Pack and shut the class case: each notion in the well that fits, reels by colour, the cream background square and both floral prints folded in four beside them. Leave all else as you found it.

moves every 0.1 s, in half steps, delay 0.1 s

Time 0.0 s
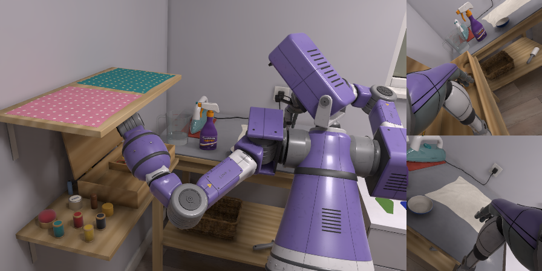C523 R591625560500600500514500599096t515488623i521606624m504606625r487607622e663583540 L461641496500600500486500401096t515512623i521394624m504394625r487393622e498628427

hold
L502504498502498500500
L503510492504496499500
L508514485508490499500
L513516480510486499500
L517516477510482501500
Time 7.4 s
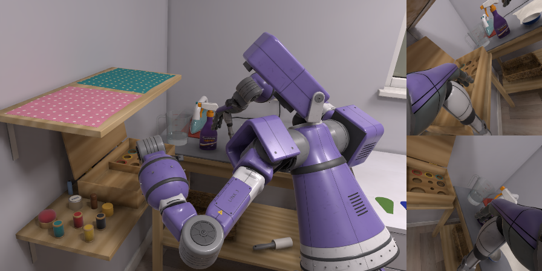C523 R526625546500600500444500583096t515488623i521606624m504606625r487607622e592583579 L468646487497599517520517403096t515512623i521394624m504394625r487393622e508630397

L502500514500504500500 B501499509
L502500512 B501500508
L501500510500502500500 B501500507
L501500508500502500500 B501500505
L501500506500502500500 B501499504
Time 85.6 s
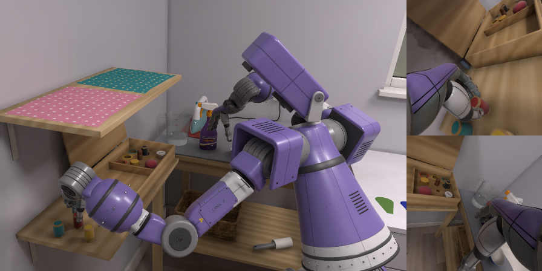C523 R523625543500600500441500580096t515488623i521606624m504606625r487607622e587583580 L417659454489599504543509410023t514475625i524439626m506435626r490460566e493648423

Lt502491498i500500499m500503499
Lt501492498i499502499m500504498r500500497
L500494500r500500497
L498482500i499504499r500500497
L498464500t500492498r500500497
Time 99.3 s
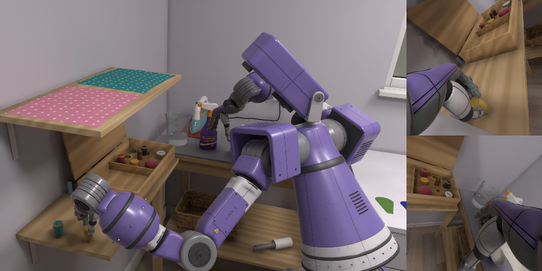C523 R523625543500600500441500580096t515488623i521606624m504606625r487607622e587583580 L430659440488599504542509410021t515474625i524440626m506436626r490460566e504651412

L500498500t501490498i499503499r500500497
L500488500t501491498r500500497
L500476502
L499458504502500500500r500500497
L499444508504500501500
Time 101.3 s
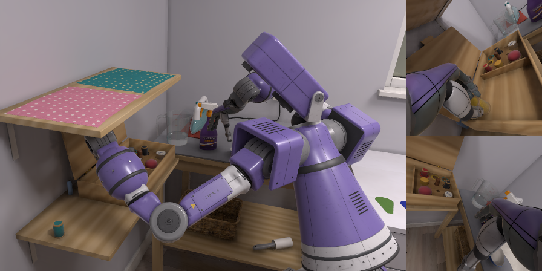C523 R523625543500600500441500580096t515488623i521606624m504606625r487607622e587583580 L428640494486597520521523405020t516473625i524440625m507436626r490457556e487637422

L502500585500512500500e471476539
L502502583500512500500
L500502581500512500500
L500504581500512500500
L502504585498512500500
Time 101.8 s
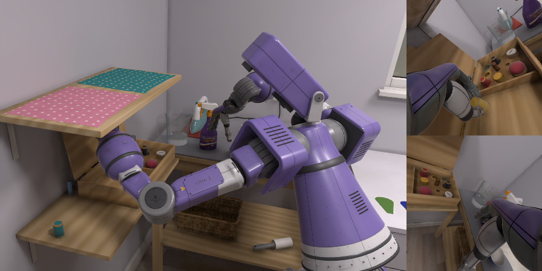C523 R523625543500600500441500580096t515488623i521606624m504606625r487607622e587583580 L428640515489597520511521403020t516473625i524440625m507436626r490457556e479631434

L502504585498512502500
L500502583498512502500
L500502583496510501500
L503502587496508501500
L502504585494508501500
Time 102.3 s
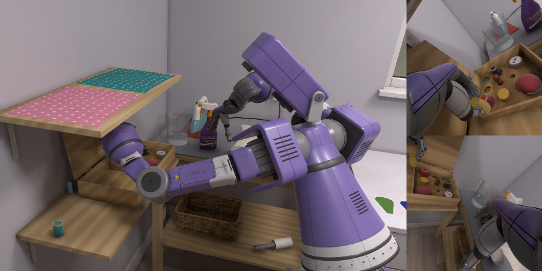C523 R523625543500600500441500580096t515488623i521606624m504606625r487607622e587583580 L429641538491598519500519402020t516473625i524440625m507436626r490457556e474631457

L500508585492506501500
L500516581490504501500
L501526575488504502500i500503499m499507498
L503538548492502501500
L501544522
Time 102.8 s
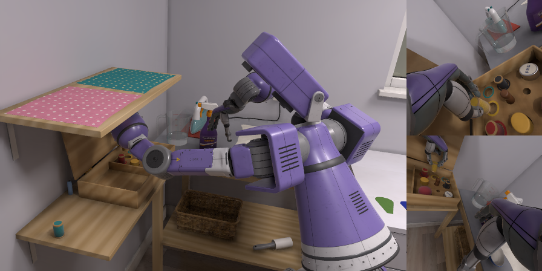C523 R523625543500600500441500580096t515488623i521606624m504606625r487607622e587583580 L429645559492599511494510401020t516473625i524440625m506436626r490457556e476625481

L499540504t499490497
L500528500t499491498i499502500m500506498
L500514500500500502500
hold
Lr500501501
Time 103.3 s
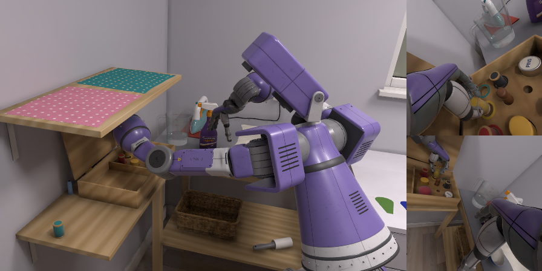C523 R523625543500600500441500580096t515488623i521606624m504606625r487607622e587583580 L430653562492599510494509401020t515473625i524439626m506436626r490457556e477628482

hold
hold
L502500500
L508500497
L508502497
hold
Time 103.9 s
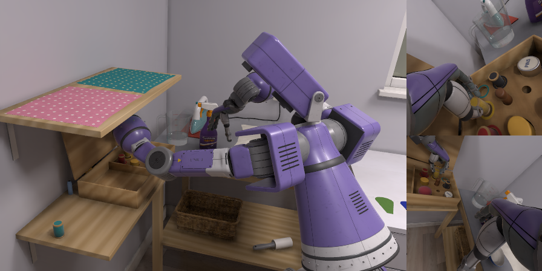C523 R523625543500600500441500580096t515488623i521606624m504606625r487607622e587583580 L431653562491599510494509401020t515473625i524439626m506436626r490458557e477628482

L502504500
hold
L500504500
L500504498
L500506498
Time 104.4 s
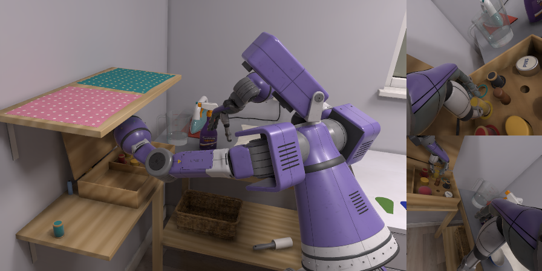C523 R523625543500600500441500580096t515488623i521606624m504606625r487607622e587583580 L431654562491599510494509401020t515473625i524439626m506436626r490458557e477629481

L500506498500500502500
L500508500
L500508500
L500508500
L500508500
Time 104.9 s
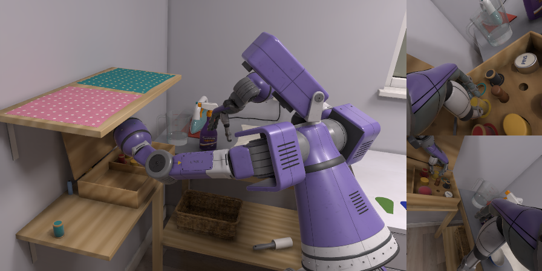C523 R523625543500600500441500580096t515488623i521606624m504606625r487607622e587583580 L431656561490599510494509401020t515473625i524439626m506436626r490458557e477630480

hold
L502502500
hold
hold
hold
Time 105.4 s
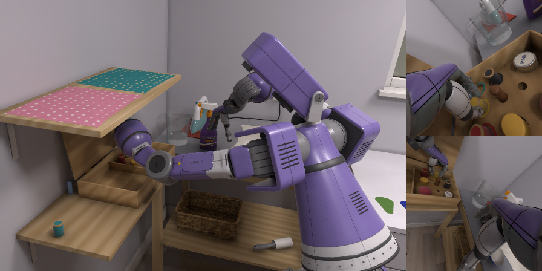C523 R523625543500600500441500580096t515488623i521606624m504606625r487607622e587583580 L431657561490599510494509401020t515473625i524439626m506436626r490458557e478631480

Lt500495499i500501500m500503499
Lt500501500i500501500m500501500
Li500499500m500499500
Lt500502500i500498500m500498500
Lt500502500i500497500m500497500
Lt500503500i500497500m500497500
Lt500506500i500490500m500494499r500501503
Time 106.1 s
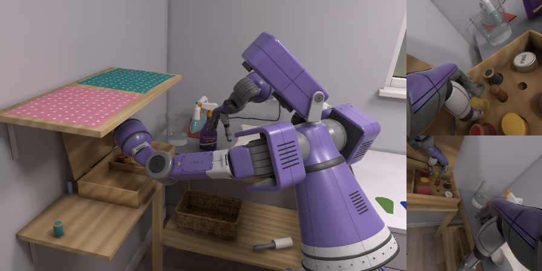C523 R523625543500600500441500580096t515488623i521606624m504606625r487607622e587583580 L431657561490599510494509401025t515475625i524437626m506433627r490458557e478631480

Lt500503500r500501505
Lm500497499r500502506
Li500498500r500501505
Lr500500504
hold
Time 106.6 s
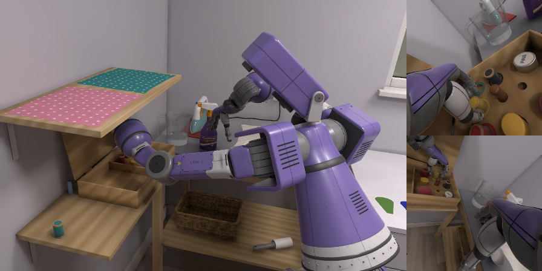C523 R523625543500600500441500580096t515488623i521606624m504606625r487607622e587583580 L431657561490599510494509401036t515479625i524428626m506428626r490460563e478631480

hold
Lr500500501
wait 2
L500492500
L500480500
L500468500
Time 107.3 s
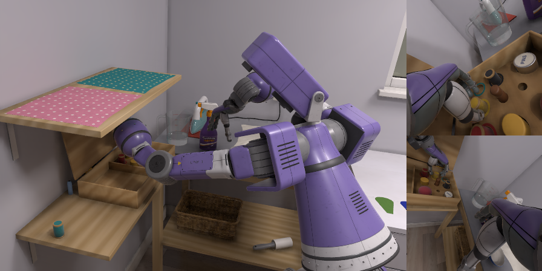C523 R523625543500600500441500580096t515488623i521606624m504606625r487607622e587583580 L431656561490599510494509401036t515479625i524428626m506428626r490459566e477631480

L500466500
L500466500
L500468500
L500476500
L500486500
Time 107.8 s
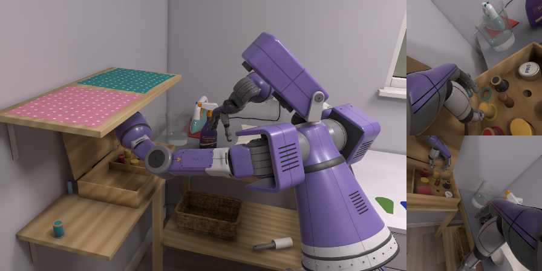C523 R523625543500600500441500580096t515488623i521606624m504606625r487607622e587583580 L431647561490599510494509401036t515479625i524428626m506428626r490459566e477627481

L500498500
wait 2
Li499499500m500501499
Lt500507501i498490501m500510494
Lt500519501i496478501m499525477
Lt500528499i495472499m500525462
Lt500526497i494477496m500516462
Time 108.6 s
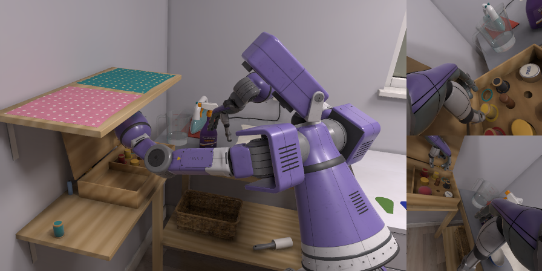C523 R523625543500600500441500580096t515488623i521606624m504606625r487607622e587583580 L431646561490599510494509401042t515486626i522417627m506440617r490459566e476626481

Lm501505473
Li497496498m501502490
Lm500501494
Lm500500497
hold
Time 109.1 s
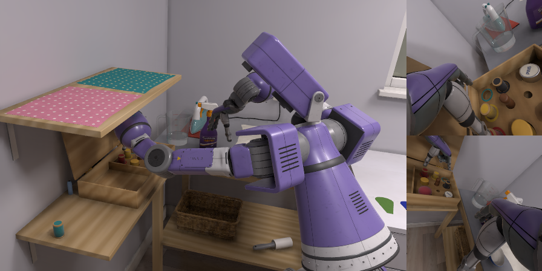C523 R523625543500600500441500580096t515488623i521606624m504606625r487607622e587583580 L431646561490599510494509401069t515512623i516399625m506457577r490459566e476626481

hold
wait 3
L500500488502498500500t501496501i499500500
L502498471t500488501i499506500
L503496451504494497500t500484501i500511500
L503496437506492497500t500486501i500511500
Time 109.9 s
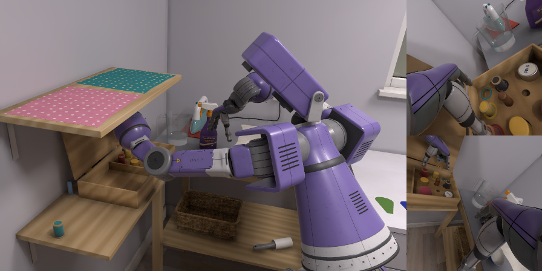C523 R523625543500600500441500580096t515488623i521606624m504606625r487607622e587583580 L431646559490599510495510401064t515507624i515400626m506456575r490459566e476628478

L503496423506490497500t500487500i500510500
L499498413504488497500t500487500i500512500
L498500407504484497500t500488500i500511500e503510398
L498502407506482497500t500496500i500509500e507502394
L498502407505482495500t500498500
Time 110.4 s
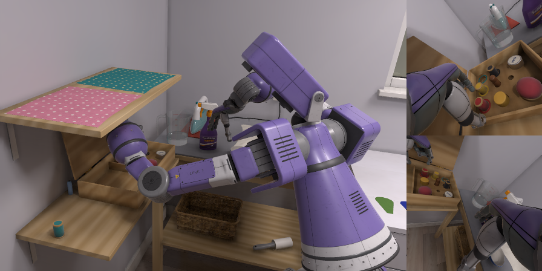C523 R523625543500600500441500580096t515488623i521606624m504606625r487607622e587583580 L431645538490599514506515401032t515485624i515420626m506456575r490459566e475633455

L498500405503480495500t500498500
L497498410503480495500t500501500i500502500
L495500412504480497500t501496499i501507499m500500499r500500499
L493500410502480498500t500499500i500501500m500500499r500501500e533492422
L491502410501480496500i500499500m500500501e535516446
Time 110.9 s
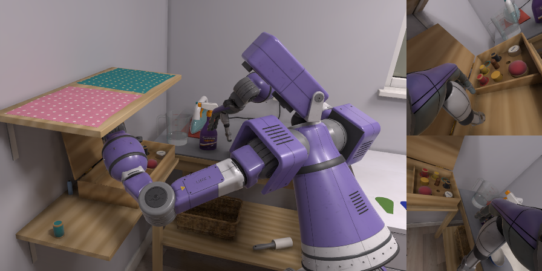C523 R523625543500600500441500580096t515488623i521606624m504606625r487607622e587583580 L430645514490598517524519405027t515483624i515426625m506456574r490459566e481629428

L485504411501480496500m500500501e533534465
L476504406499480496500
L470504409499482496500r500499500
L468502410499480496500
L467506412499480496500
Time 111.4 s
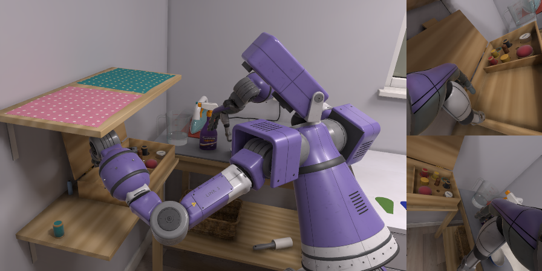C523 R523625543500600500441500580096t515488623i521606624m504606625r487607622e587583580 L426645490489598517541520411026t515482624i515425625m506457575r490460566e489636418

L467508414499482496500
L465508414500482498500
L463506414498482498500
L463504416498484498500
L463506414500486498500
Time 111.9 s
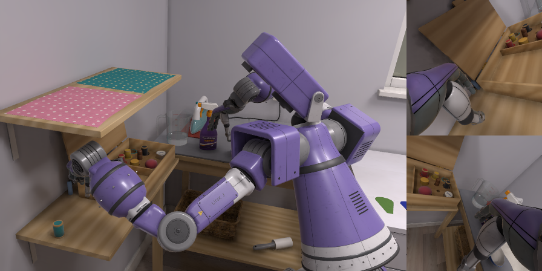C523 R523625543500600500441500580096t515488623i521606624m504606625r487607622e587583580 L416646467489598516556520420026t515482625i515425625m506457575r490459566e493639415

L465512412500486498500
L469516416498488500500
L474524433498492500500
L479530457
L486528476
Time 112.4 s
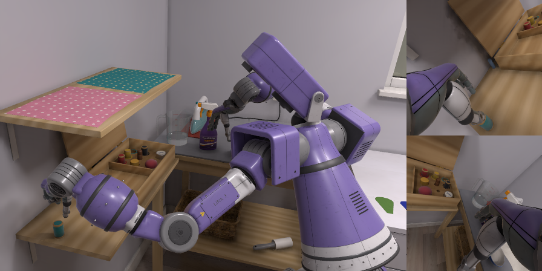C523 R523625543500600500441500580096t515488623i521606624m504606625r487607622e587583580 L408649446488598515565519426026t515482625i515425625m506457575r490459566e493638414

L493522491
L498514498
hold
hold
L500500500500498500500
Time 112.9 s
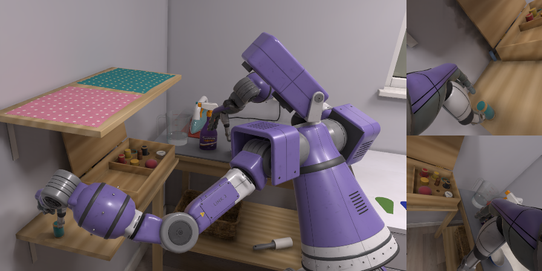C523 R523625543500600500441500580096t515488623i521606624m504606625r487607622e587583580 L406654442488598514565519426026t515482625i515425625m506457575r490459566e493638414

hold
hold
L502508500
L506514499
L504516499
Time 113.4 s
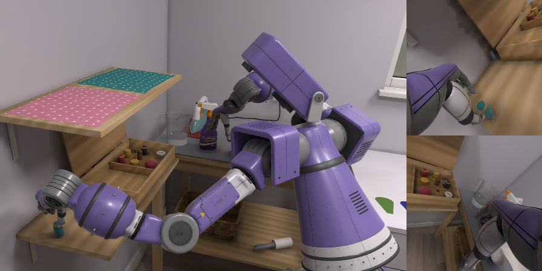C523 R523625543500600500441500580096t515488623i521606624m504606625r487607622e587583580 L406655442488598514566519427026t515482625i515425625m506457575r490459566e493639414

L502516500
L502518500
L502516500
L500510500
hold
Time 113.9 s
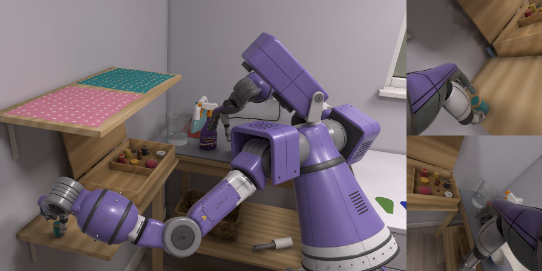C523 R523625543500600500441500580096t515488623i521606624m504606625r487607622e587583580 L407659442488598514566519427026t515482625i515425625m506457575r490459566e495642414

hold
hold
L500500502t500494500i500505500
hold
L500500502i500505500
Lt500495500i500505500
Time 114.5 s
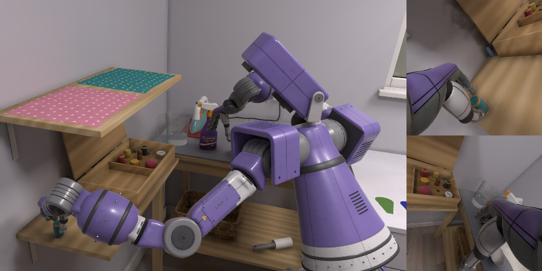C523 R523625543500600500441500580096t515488623i521606624m504606625r487607622e587583580 L407660442488598514566519427020t515477625i515429626m506457575r490459566e495642414

Lt500496500i500505500
Lt500495500i500505500
Lt500495500i500506500
Lt500497499i500503499
Lt501493498i501507498m500500498r500500498
Lt501490497i502510497m500500497r500500497
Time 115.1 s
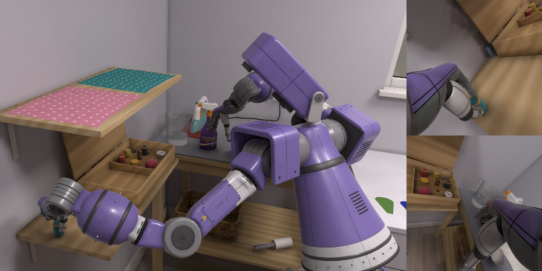C523 R523625543500600500441500580096t515488623i521606624m504606625r487607622e587583580 L407660442488598514566519427013t515473625i515434626m506457575r490459566e495642414

Li501510497m500500497
Lt501489497i501510497m500500497r500500497
Lm500500497r500500497
Lm500500497
Lm500500497r500500497
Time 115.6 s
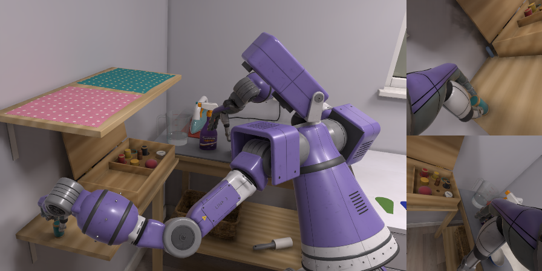C523 R523625543500600500441500580096t515488623i521606624m504606625r487607622e587583580 L407660442488598514566519427012t515473624i515435625m506456570r490459561e495642414

hold
Lt500490498m500500497r500499497
hold
L500498500m500500497r500499498
L500488500
L502476502m500499498r500499498
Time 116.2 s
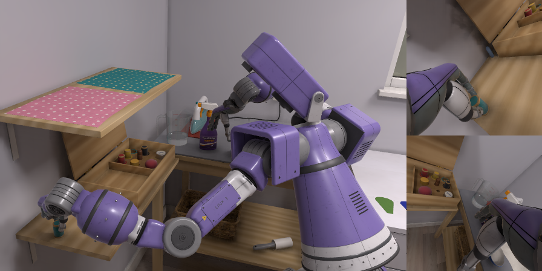C523 R523625543500600500441500580096t515488623i521606624m504606625r487607622e587583580 L407659442488598514566519427012t515473624i516435625m506456565r490458557e495642414

L505460505500500502500
L507448509
L514444524502500502500
L519448544505500503500
L525462559505500503500
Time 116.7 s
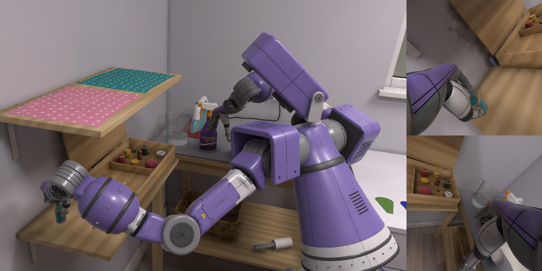C523 R523625543500600500441500580096t515488623i521606624m504606625r487607622e587583580 L409647446486598515565521427013t515473624i516435625m506455563r490457556e494639413

L528478567505502503500
L531486572505502503500
L531492572
L531494574504500501500
L529494575
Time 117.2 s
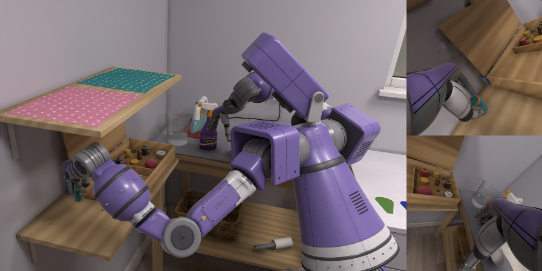C523 R523625543500600500441500580096t515488623i521606624m504606625r487607622e587583580 L417642465483597518564525428013t515473624i516435625m506455563r490457556e495642415

L525496575502500502500
L523496575502500502500
L524494577t502489497m500500499
L522494580502500502500
L520496580
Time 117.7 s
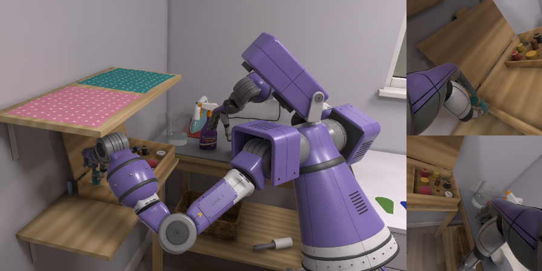C523 R523625543500600500441500580096t515488623i521606624m504606625r487607622e587583580 L423641485482596520564527428013t515473624i516435625m506455563r490457556e493642417

L516500579
L514502581
L514502579
L514500579500502500500
L512500581
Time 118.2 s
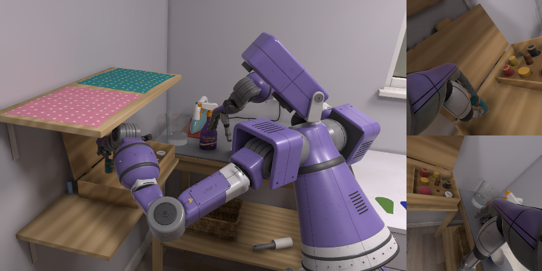C523 R523625543500600500441500580096t515488623i521606624m504606625r487607622e587583580 L428641507482596520564527428012t516473624i515435625m506455562r490457556e486635421

L510502579500500498500
L510504579
L510502583
L511502585500500500500
L508504582500500498500
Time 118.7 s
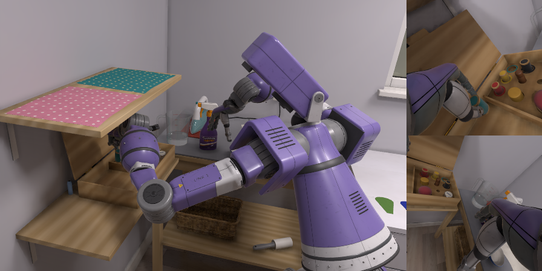C523 R523625543500600500441500580096t515488623i521606624m504606625r487607622e587583580 L431642528483597519564525428012t516473624i515435625m506455562r490457556e478631435

L508504580
L505504578498500500500
L505502578498500500500
L504502580
L504502582500500500500
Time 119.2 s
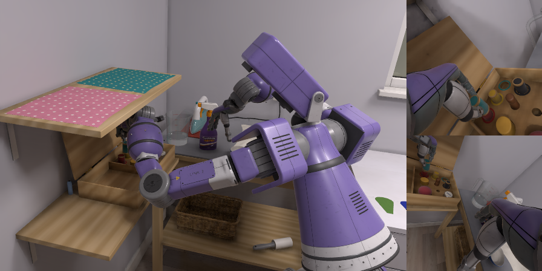C523 R523625543500600500441500580096t515488623i521606624m504606625r487607622e587583580 L433643549485597517565523427012t516472624i515435625m506455562r490457556e476636458

L504502582498500498500
L501506579498500498500
L501518575498500498500
L501530564498500498500
L500540544498500498500
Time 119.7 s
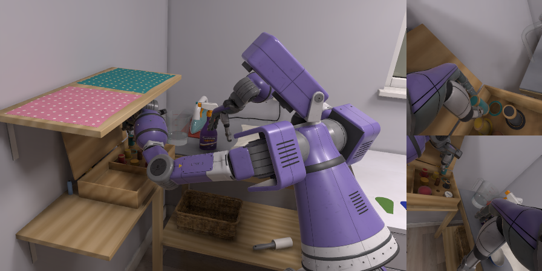C523 R523625543500600500441500580096t515488623i521606624m504606625r487607622e587583580 L433645570487598515565520427012t516472624i515435625m506455562r490457556e479635480

L499544520
L499538504t500491498i501508498
L498524500t499494499i500505499m500500501r500500501
L498512500t499495499i500504499m500500503r500500502
Lt500495499m500501504r500501503
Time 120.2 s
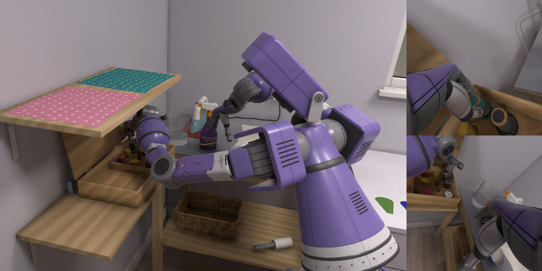C523 R523625543500600500441500580096t515488623i521606624m504606625r487607622e587583580 L433654575487598514565519427013t515473624i515434625m506455563r490457556e481637484

Lr500501503
Lt501495499m500500502
hold
hold
L500500498
